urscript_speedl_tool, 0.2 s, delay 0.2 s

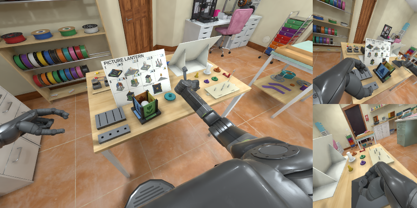R 244 523 679, -3 56 83, 100 0 4, 13, tips 15 26 124, 15 65 125, 7 44 69, -10 40 61, -21 40 56. L -338 355 225, 78 57 25, 30 0 -95, 50, tips 15 -15 124, 24 -79 126, 6 -80 125, -10 -40 67, -22 -39 60. Base. Head -23 48. Camera 1466, 0 75 67, 100 0 0

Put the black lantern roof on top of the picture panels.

speedl(in_tool([0.036, -0.184, -0.111, 0.69, 0.00, -0.47]), a=5) # right
rq_move(254) # right
set_thumb([0.007, 0.035, -0.018]) # right
set_index([0.007, -0.032, -0.019]) # right
set_middle([0.000, 0.000, -0.009]) # right
set_ring([0.000, 0.000, 0.000]) # right
set_little([-0.001, 0.003, -0.007]) # right
speedl(in_tool([0.001, 0.002, 0.000, 0.00, 0.00, 0.00]), a=5) # left
rq_move(122) # left
set_thumb([0.000, 0.000, 0.000]) # left
set_index([0.000, 0.000, 0.000]) # left
set_middle([0.000, 0.000, 0.000]) # left
set_ring([0.000, 0.000, 0.000]) # left
set_little([0.000, 0.000, 0.000]) # left
set_base([0.000, 0.000, 0.00])
set_head([0.00, 0.00])
